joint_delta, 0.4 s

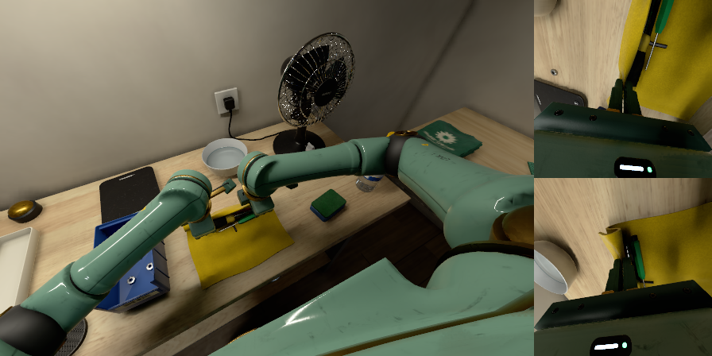R joints 63 38 -83 116 76 -103 20, 430 -136 52, 32 0 -95, -95 -1 -32, 4. L joints 49 10 -67 103 75 -129 28, 430 7 62, 32 0 -95, -95 -1 -32, 4. Torso joints 403. Base. Head -25 50. Camera 115 -33 555, 58 -27 -77, -42 -91 0

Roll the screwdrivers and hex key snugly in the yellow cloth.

R459523469592363472586496 L464525446593388495552496 B500500500
